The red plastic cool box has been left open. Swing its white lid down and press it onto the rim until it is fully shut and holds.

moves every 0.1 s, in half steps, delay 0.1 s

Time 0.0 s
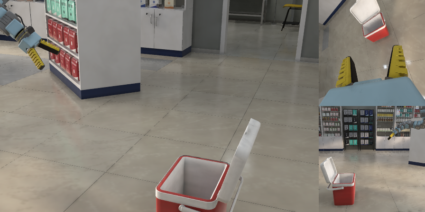C519 R389597658574567496465534413092e306553706

hold
B503500500
B510500500
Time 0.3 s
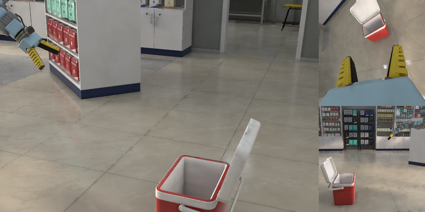C519 R389597658574567496465534413092e306553706

B520500500
B531500500
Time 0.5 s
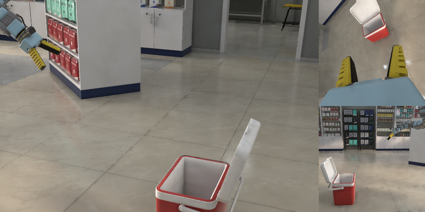C519 R391598657574567496465534413092e308553705

B540500500
B548500500
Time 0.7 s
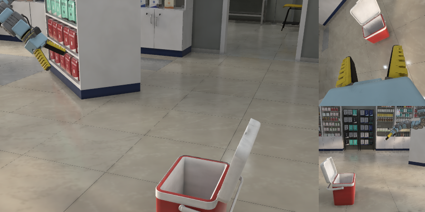C519 R398598654574567496465534413092e313553703

B554500501
B560500501
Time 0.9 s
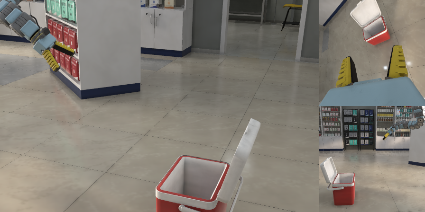C519 R409598650574567496465534413092e323553699

B564500500
B566500500
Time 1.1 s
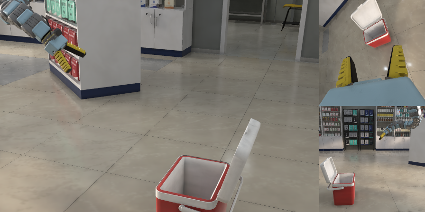C519 R422598645574567496465534413092e335553694

B566500500
B565500500
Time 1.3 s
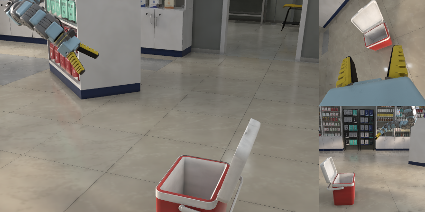C519 R436597640574567496465534413092e349553689

B562500500
B558500501
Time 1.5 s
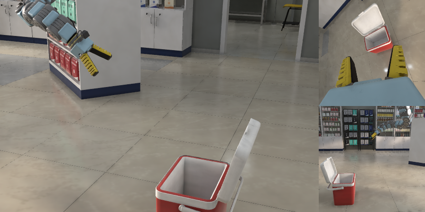C519 R450597634574567496465534413092e363553683

B553500501
B547500500
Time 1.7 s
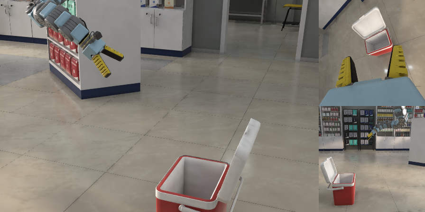C519 R462597630574567496465534413092e375553679

B539500500
B530500500
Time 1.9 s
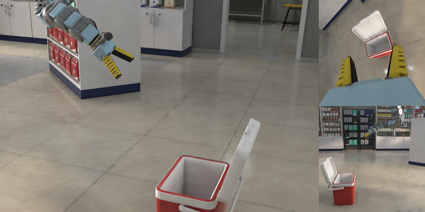C519 R471597626574567496465534413092e385553675

B518500500
hold
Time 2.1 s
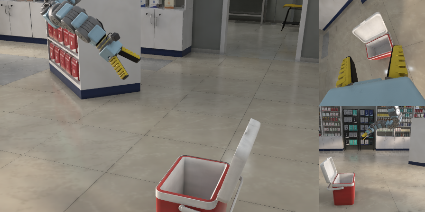C519 R477597624574567496465534413092e392553672

hold
hold
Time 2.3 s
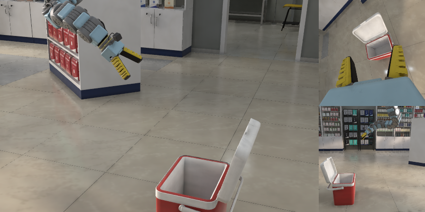C519 R477597624574567496465534413092e394553671

hold
hold
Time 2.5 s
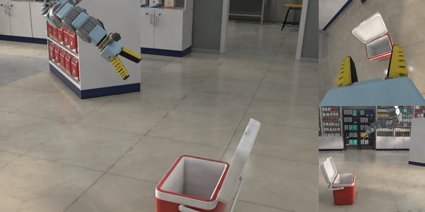C519 R477597624574567496465534413092e393553672

hold
hold
R500504500
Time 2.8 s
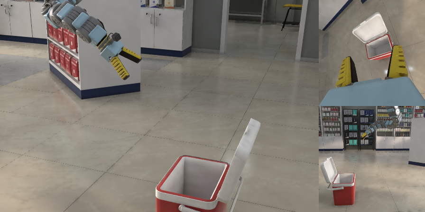C519 R477597624574567496465534413092e393553672

R500514500e500514500
R500524500e500524500
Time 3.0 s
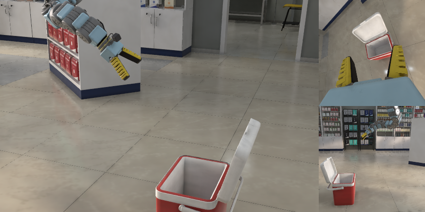C519 R477598624574567496465534412092e393553672

R500530500e500532500
R500536500e500536500
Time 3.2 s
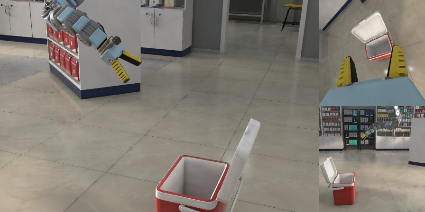C519 R477601624574567496465534413092e393556672

R500544500e500542500
R500552500e502546502
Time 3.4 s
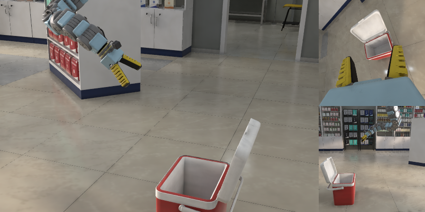C519 R477606624574567496465534412092e393560672

R500546500e500542502
R500538500e498538500
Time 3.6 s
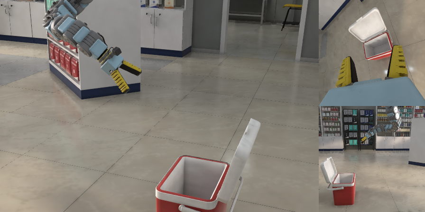C519 R477612624574567496465534413092e394565672

R498542500e498540500
R500544500e500542500
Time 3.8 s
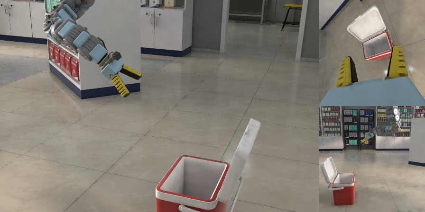C519 R477616624574567496465534412092e394569672

R500542502e500542500
R500542500e500542500
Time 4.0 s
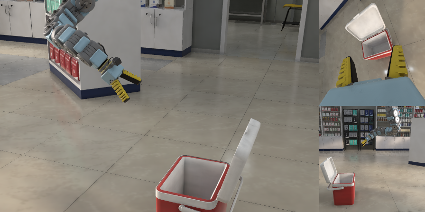C519 R477621624574567496465534413092e394574672

R500540500e500540500
R500536500e500538500
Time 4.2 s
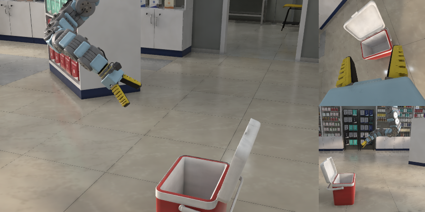C519 R477626624574567496465534413092e394579672

R500536500e500538500
R500540500e500540500
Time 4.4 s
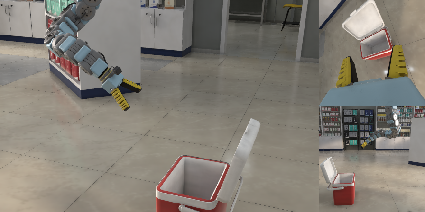C519 R477630624574567496465534413092e394583672

R500540500e500540500
R500542500e500540500
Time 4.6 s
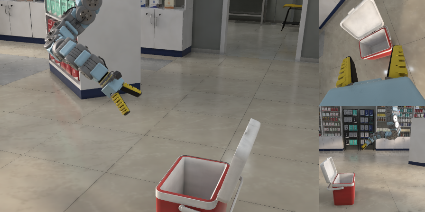C519 R477634624574567496465534413092e394587672

R500540500e500540500
R500540500e500540500
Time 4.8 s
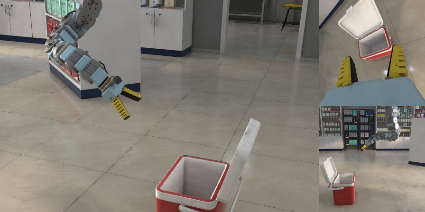C519 R477639624574567496465534413092e394592672

R500538500e498538500
R500540500e500540500
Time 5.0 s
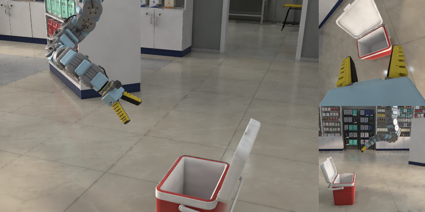C519 R477643624574567496465534413092e394596672

R500542500e500542500
R500542500e500542500
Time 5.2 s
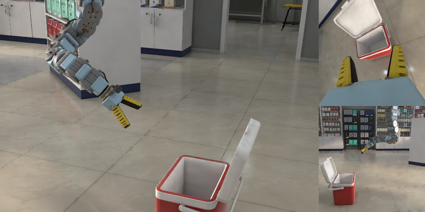C519 R477648624574567496465534413092e394601672

R500540500e500540500
R500538500e500540500
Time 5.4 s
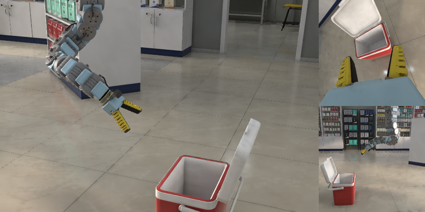C519 R477652624574567496465534413092e394606672

R500540500e500540500
R500540500e500540500
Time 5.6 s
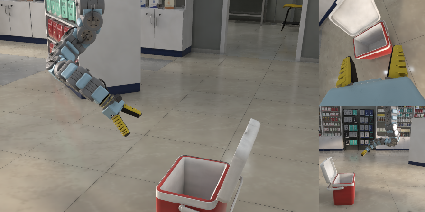C519 R477657624574567496465534413092e394610672

R500536500e498538500
R500530500e498536500
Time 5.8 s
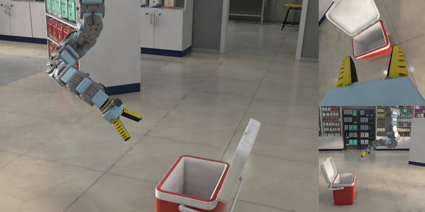C519 R477661624574567496465534413092e394614672

R500522500e498528500
R500514500e498516500
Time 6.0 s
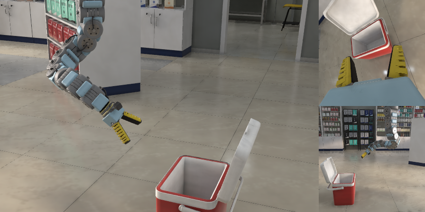C519 R477664624574567496465534413092e394619672

hold
hold
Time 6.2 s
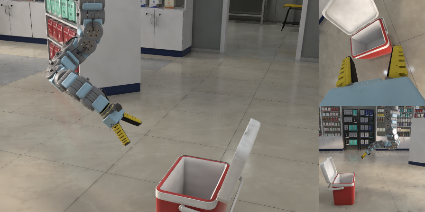C519 R477665624574567496465534413092e393621671

R504500499
R524498500506506499500
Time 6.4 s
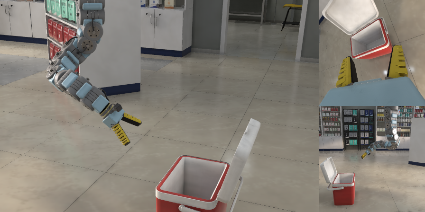C519 R477665624574567496465534413092e393621671

R549494500510514498500
R573488502515520495500
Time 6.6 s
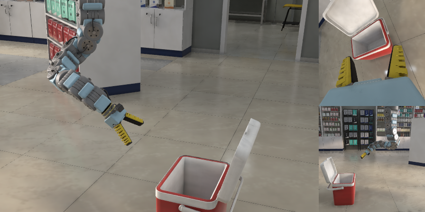C519 R480665624574567496463537415092e395621671

R589484501519524493500e550510485
R595482500519528491500e557514488
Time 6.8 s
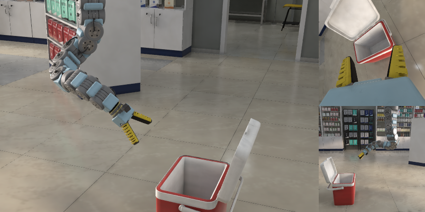C519 R489664624575566494457543421092e398621669

R598480502520528488500e559512490
R598478502520528487500e563514491
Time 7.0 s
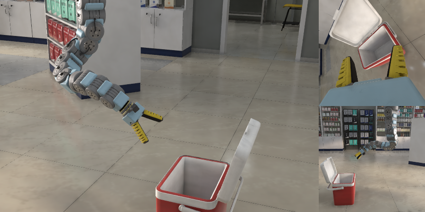C519 R500662624577564492450550429092e405622667

R597476500520528487465e568516495
R598476502520526488500e574516496
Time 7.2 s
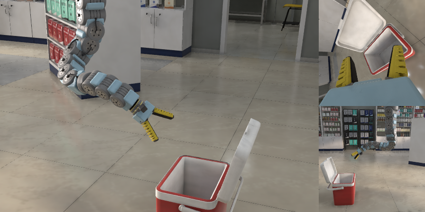C519 R511659624579561489446558439092e412624666

R600476502521526490500
R602478501521528492500
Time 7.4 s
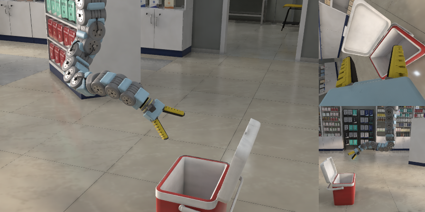C519 R521657625580559486443565449092e420625665

R601478499522528496500
R600480502522528500500
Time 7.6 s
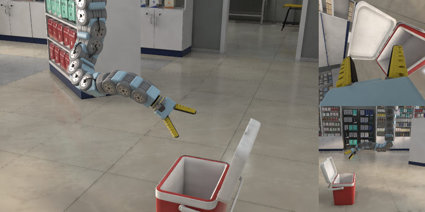C519 R533655625579558483440570461091e430626665

R597482500523528504500
R595484500525526504500
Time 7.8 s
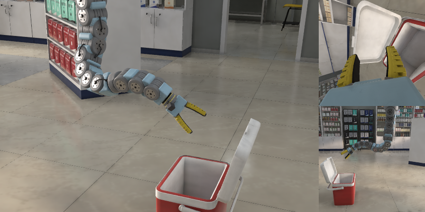C519 R544653625577561481436573474062e442627665

R595486498523526504500e603470485
R595492496523528506500e597456472
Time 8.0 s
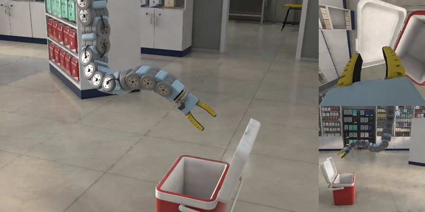C519 R554651625575563480434574487058e454625665

R594494494521528507500e597450474
R592498495521528505500e599450483
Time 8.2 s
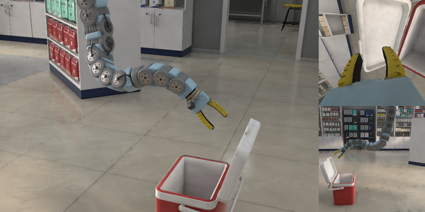C519 R565651625571567478431573501058e465621662

R590498495520528501500e599454498
R572502494514524500500e583466508
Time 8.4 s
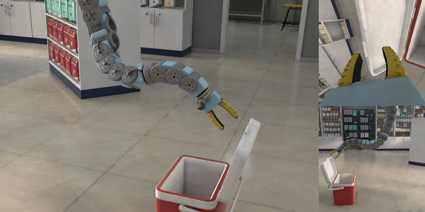C519 R575651624568570477431571514058e476615660

R552502495510518498500e559474510
R522504498504512499500e528486510
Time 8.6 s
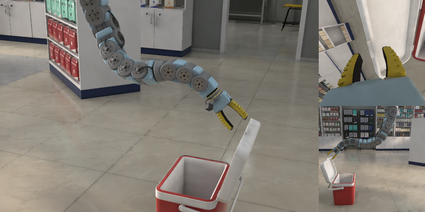C519 R583652624567571476433571523058e485611661

hold
R500500500
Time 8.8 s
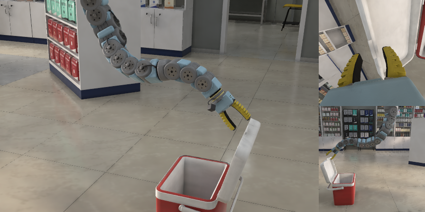C519 R585652624566571475434571526058e489610662

hold
hold
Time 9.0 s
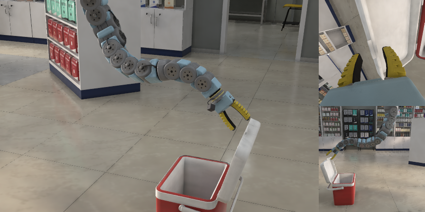C519 R585652624566571474434571526058e489610662

R500498498
hold
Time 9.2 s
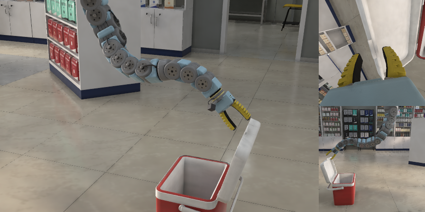C519 R585652624566571474434571526058e489610662

R500498498
R500498498
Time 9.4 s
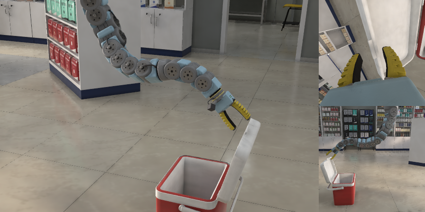C519 R585652624566571474434571526058e489610662

hold
hold
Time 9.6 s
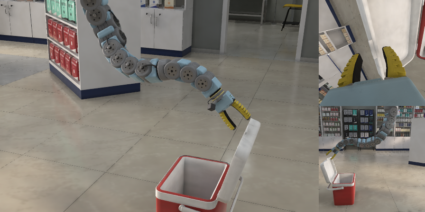C519 R585651623566571474434571526058e489609662

hold
R513518496501500504500
R525534492503500506500
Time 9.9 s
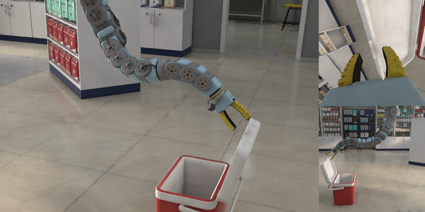C519 R585652623566571474434571526058e489609662

R533536492503500508500
R529542489504500510500e565470513
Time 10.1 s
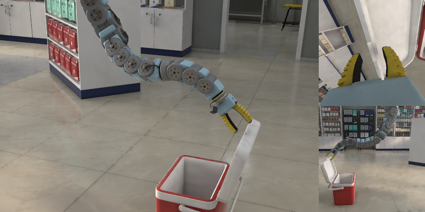C519 R588655622565572475433569527058e494609663

R527544489504502512500e571468512
R525546490502502510500e568474509
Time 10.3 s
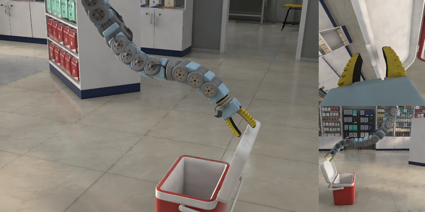C519 R591660621562575477430566527058e501606664

R523550492502500510500e563474500
R514540498e544480497
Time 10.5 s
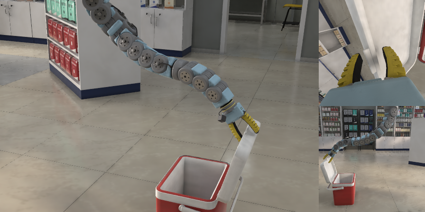C519 R594665620560577478428564528058e508603664

R500520502e515494504
R483514507e487512508
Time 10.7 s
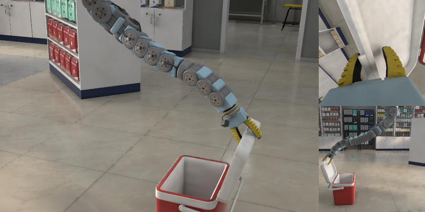C519 R597669619558578478427562529058e514600664

R475504508e471518511
R469498507500500498500e455528508
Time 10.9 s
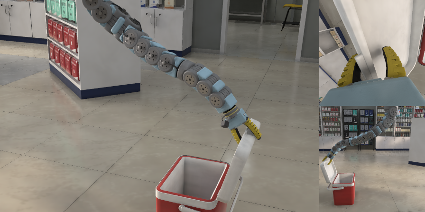C519 R595670620558578478427562529058e512602665

R458494513499500496500e438536502
R450496516497500496500e423540501
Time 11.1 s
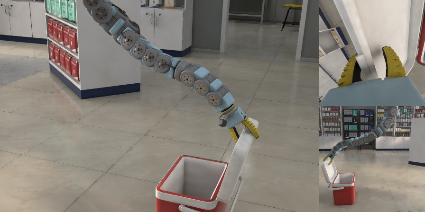C519 R593669621559578478428563528058e508605665

R446498519497500496500
R445500521499500496500
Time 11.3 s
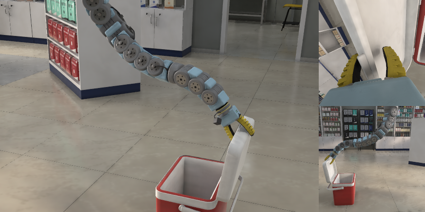C519 R588667623560576476429565527058e499609665

R437502525499500494500
R432504528499500494500
